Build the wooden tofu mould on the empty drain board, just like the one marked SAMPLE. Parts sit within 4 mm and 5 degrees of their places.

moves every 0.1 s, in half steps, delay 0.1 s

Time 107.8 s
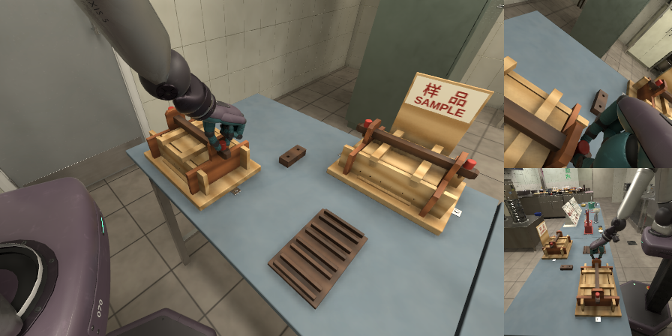C542 R487586370498600505572498570005t516531624i516559626m507545563r490542556l478541551e456458306

Rt500507499i501493498
R499498497t500503499i500497499
R499496497t500499500i500501500
R501492498t500497500i500503500
R501486498t500495500i500505500
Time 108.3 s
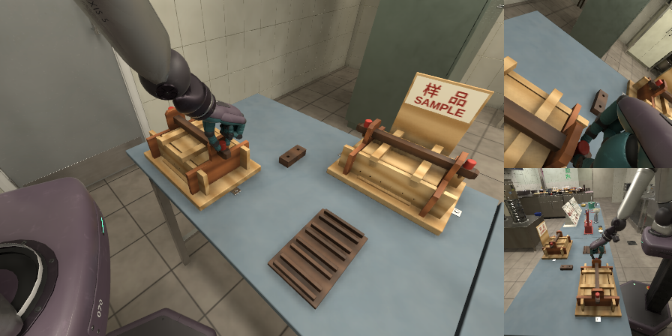C542 R487586370498600505572498570008t516529624i516560626m507545563r490542556l478541551e456458306

R498480499t500489500i499513499m500499504r500499504l500499503
R499474497t500493500i499510499
R499466496501500498500t499499500i499505500m499499507r501497504l501497504
R506456483501500492500t500495500i500508500m499500506r500499505l501499504
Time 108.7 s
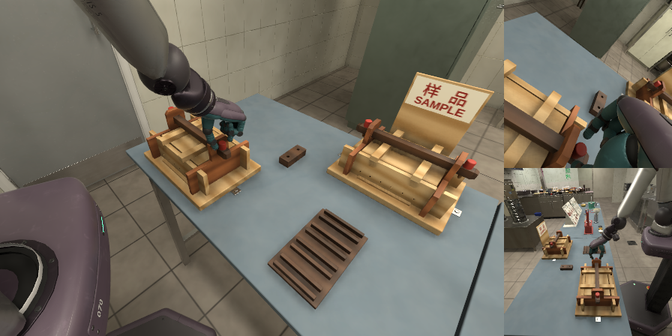C542 R487583370498600505572498570021t516521624i515571625m507544567r490541560l478540554e452457304

R510444470503500484500t500495500i500506500m499500506l501499504
R517440449505500472500t500488500i500512500m500500502r500501503
R521438435507498465500t500495500i500504500m500500502r500500502l500500502
R523442428508498461500t500491500i500508500r500500502
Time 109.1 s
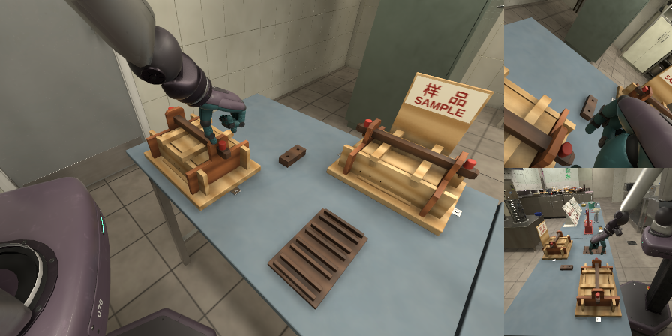C542 R490575365507600506571491570033t515514624i515581626m506543573r490541564l479539558e446453295

R523446430508498461500
R519456441509498467500i500505500
R515466454506500475500
R509480471503500484500
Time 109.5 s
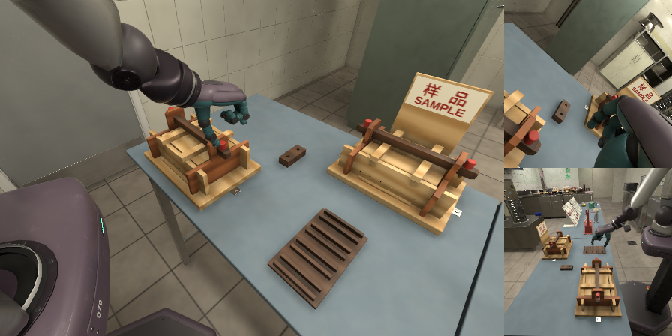C542 R494567356526596511567474570043t515507624i515587625m506543574r490540566l478539559e443450285

R506488483
hold
hold
hold
